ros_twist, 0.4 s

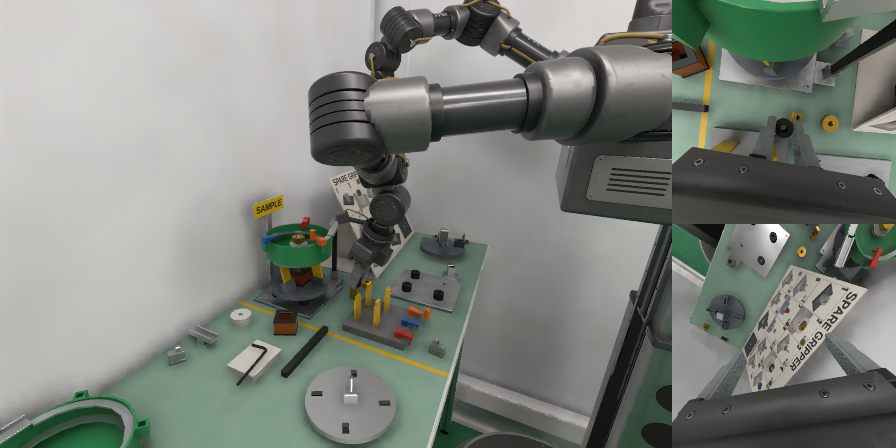R 576 -74 362, 0 0 -100, 64 77 0, 110. L 496 202 65, 36 -3 -93, -6 -100 1, 23. Base. Camera 183 844 442, 47 -82 -32, -86 -50 1

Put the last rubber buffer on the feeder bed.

right_twist: {linear: {x: 0.000, y: 0.000, z: 0.000}, angular: {x: 0.00, y: 0.00, z: 0.00}}
right_gripper: {position: 0.110}
left_twist: {linear: {x: -0.137, y: -0.203, z: 0.013}, angular: {x: 0.00, y: 0.07, z: -0.82}}
left_gripper: {position: 0.000}
cmd_vel: {linear: {x: 0.000, y: 0.000}, angular: {z: 0.000}}
